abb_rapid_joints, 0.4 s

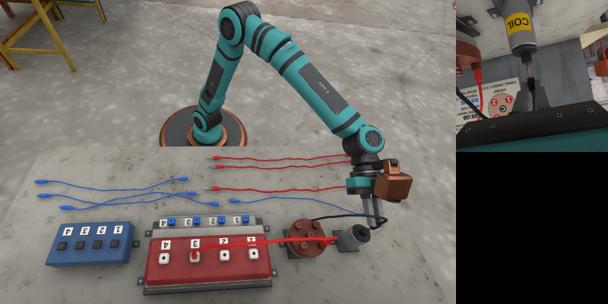R joints -17 12 97 -76 38 90, 920 129 169, 85 -36 -40, 39 92 0, 14. Base. Camera 892 -355 720, -50 32 -81, 44 89 8
MoveAbsJ [-17.3,11.6,96.8,-75.5,37.6,90.4], vmax, fine, tool0;
g_MoveTo 13.6;
Set_base [0.0,0.0,0.0];

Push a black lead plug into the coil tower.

MoveAbsJ [-17.3,11.9,97.8,-77.1,37.4,92.4], vmax, fine, tool0;
g_MoveTo 0.0;
Set_base [0.2,0.0,0.0];
